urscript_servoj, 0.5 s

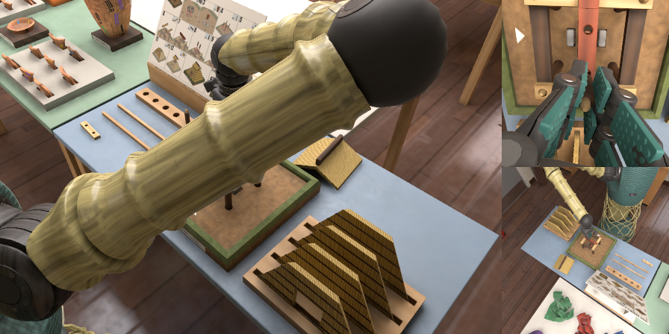R joints 158 51 12 127 -66 -58 -3, 559 -364 182, -1 1 -100, 70 -71 -1, 9. Torso joints 625. Base. Camera -172 -583 877, 68 16 -72, 24 -97 0
servoj([2.7494, 0.8880, 0.2147, 2.2130, -1.1563, -1.0176, -0.0491])
rq_move(234)
set_torso([0.625])
set_base([0.000, 0.000, 0.0000])

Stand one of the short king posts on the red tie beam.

servoj([2.7260, 0.8819, 0.2080, 2.2155, -1.1744, -0.9903, -0.0388])
rq_move(255)
set_base([0.000, 0.000, 0.0002])
